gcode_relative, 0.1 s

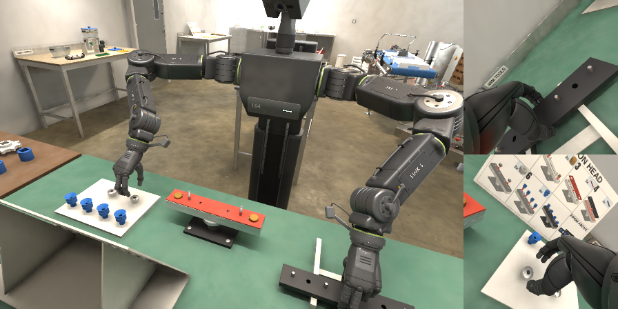R 539 -313 62, 0 0 -100, 100 -9 0, 41, tips 12 12 104, 20 66 105, 6 66 105, -9 34 55, -18 33 50. L 618 293 29, 0 0 -100, -100 0 0, 44, tips 13 -11 105, 20 -68 105, 5 -68 105, -8 -34 50, -17 -33 45. Base. Camera 1001 158 537, -82 -29 -50, -36 93 5

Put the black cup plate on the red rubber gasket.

T2 G91 G1 X-0.8 Y-0.5 Z1.5 A0.0 B0.0 C0.0 S29.1
